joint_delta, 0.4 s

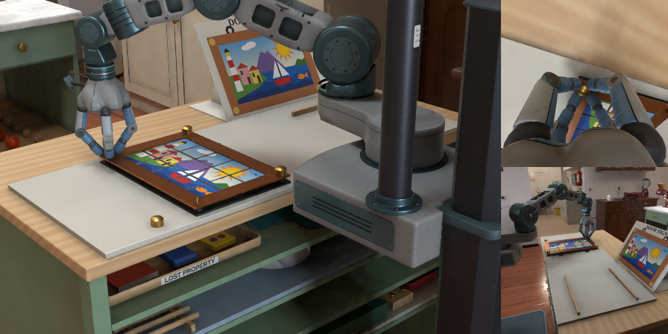R joints 6 -40 61 54 0 65 150, 660 267 849, 0 -1 -100, -46 -89 1, 19, tips 0 -20 156, 18 0 156, 0 18 156, -20 0 157. Torso joints 589. Base. Camera -838 1086 1493, 72 -58 -38, -64 -77 -2

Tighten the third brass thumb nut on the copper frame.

R499500499500502499504516t500490500i511500500m500511500r490500500 B500500500
